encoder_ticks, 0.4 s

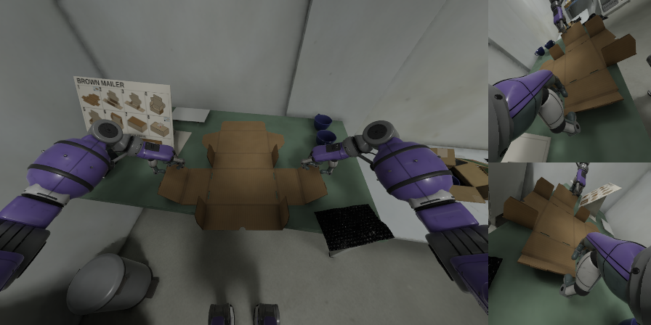R joints 47 41 -20 80 83 -81 -67, 488 -257 885, 2 6 -100, 26 96 6, 22, tips 17 21 105, 16 74 108, 6 43 75, -10 40 66. L joints 51 45 -27 77 89 -77 -70, 491 267 885, 2 -6 -100, -25 97 -6, 23, tips 18 -21 105, 17 -74 108, 6 -44 75, -10 -40 66. Torso joints 484. Base. Head 0 51. Camera 133 0 1370, 63 0 -77, 0 -100 0
2587,2519,1821,2958,2988,1129,1281,22,17,21,105,16,74,108,6,43,75,-10,40,66,2626,2563,1743,2927,3056,1167,1255,23,18,-21,105,17,-74,108,6,-44,75,-10,-40,66,484,0,0,2048,2048,2624

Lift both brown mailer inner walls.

2578,2529,1855,2894,3043,1119,1197,22,18,22,105,16,74,107,6,44,75,-10,40,66,2623,2568,1774,2850,3110,1142,1167,20,18,-23,106,17,-74,107,6,-44,75,-10,-40,66,484,0,0,2048,2048,2624
